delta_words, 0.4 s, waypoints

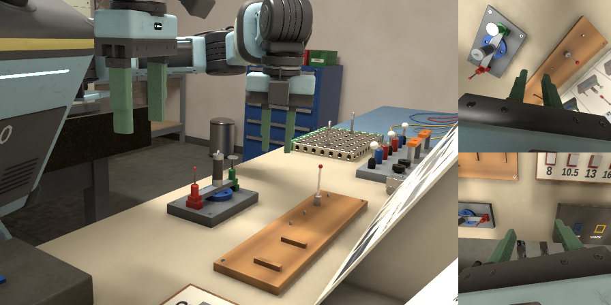R -104 98 513, 0 100 0, -31 0 -95, 70. L 89 179 722, 0 100 0, 98 0 -19, 27. Camera 310, 1 26 96, 100 -4 0

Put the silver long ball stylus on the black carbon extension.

R right 0 L right 76 down 5 away 18 cw 21
